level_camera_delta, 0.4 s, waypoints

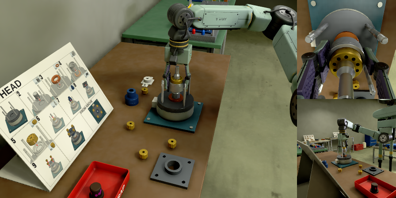R 98 511 878, 0 100 0, 95 0 -31, 54. Base. Camera 643, 0 55 84, 100 1 0

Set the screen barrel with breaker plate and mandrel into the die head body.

R500505499500500500490 B500500500
